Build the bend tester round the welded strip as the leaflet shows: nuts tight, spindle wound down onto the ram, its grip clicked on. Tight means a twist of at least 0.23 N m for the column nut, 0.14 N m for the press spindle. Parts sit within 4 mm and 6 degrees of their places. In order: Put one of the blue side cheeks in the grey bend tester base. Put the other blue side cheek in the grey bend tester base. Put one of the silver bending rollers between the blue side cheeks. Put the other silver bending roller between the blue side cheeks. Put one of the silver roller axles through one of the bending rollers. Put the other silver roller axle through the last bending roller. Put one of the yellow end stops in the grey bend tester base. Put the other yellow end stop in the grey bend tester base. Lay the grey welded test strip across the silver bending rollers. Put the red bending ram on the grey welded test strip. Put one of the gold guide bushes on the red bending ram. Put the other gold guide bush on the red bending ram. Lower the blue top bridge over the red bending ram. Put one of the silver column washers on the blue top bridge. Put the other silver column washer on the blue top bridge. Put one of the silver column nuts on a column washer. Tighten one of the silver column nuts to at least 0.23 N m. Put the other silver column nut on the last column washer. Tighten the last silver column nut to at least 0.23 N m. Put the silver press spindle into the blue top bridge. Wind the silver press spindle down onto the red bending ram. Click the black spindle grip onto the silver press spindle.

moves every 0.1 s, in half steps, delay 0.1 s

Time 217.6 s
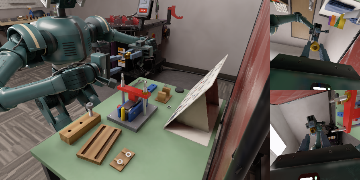C529 R481558410555512583495599489036e380567353 L492555423447499415585503447029e513571545

R506534454473500517500
R506536454473500517500
R506536454471500519500
R508534454471500519500
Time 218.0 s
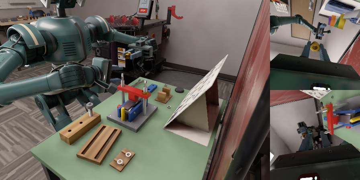C529 R483566400552536578481593469036e383561352 L492555423447499415585503447029e513571545

R508536452471500519500
R506536450471500517500
R504534452471500517500
R504534452473500519500
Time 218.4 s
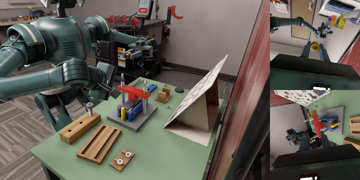C529 R484574389545559567469581449036e388557351 L492555423447499415585503447029e513571545

R506536452473500519500
R506540456471500517500
R506542456471500517500
R506544458471500517500
